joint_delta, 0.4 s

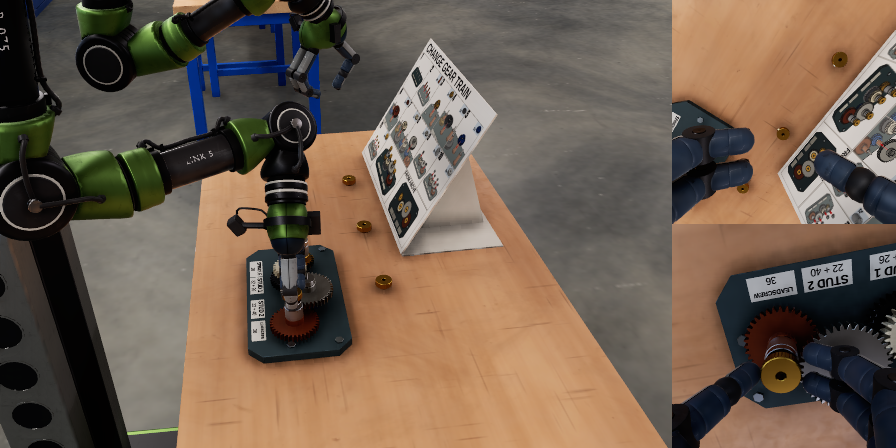R joints -28 -14 106 -36 -111 -66, 331 -159 85, 0 -1 -100, 7 100 -1, 29, tips 0 -25 146, 12 22 147, -12 20 146. L joints -11 -10 131 -26 -89 -145, 419 202 251, 0 0 -100, 85 52 0, 38, tips 0 28 130, 12 -27 130, -12 -27 131. Torso joints 845. Base. Camera 327 -951 698, 8 84 -53, 99 -10 -2

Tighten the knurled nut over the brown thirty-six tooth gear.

R496494506492518473503i500502500m500503500 L500500500500500500499t500500500i500500500m500500500 B500500500
